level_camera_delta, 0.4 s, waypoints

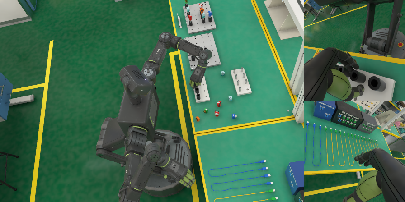R -128 1418 494, 0 100 0, 88 0 -48, 96, tips 15 -12 123, 21 106 124, 4 106 125, -13 107 122, -28 104 102. L -24 1704 1213, 0 100 0, 64 0 77, 36, tips 15 -21 124, 23 -72 125, 6 -73 125, -10 -41 66, -22 -39 59. Camera 1750, -16 83 54, 98 19 0

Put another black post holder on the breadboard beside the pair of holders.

R500500500 L500501500500500500479t500489500i500511500m500512500r500500500l500500500
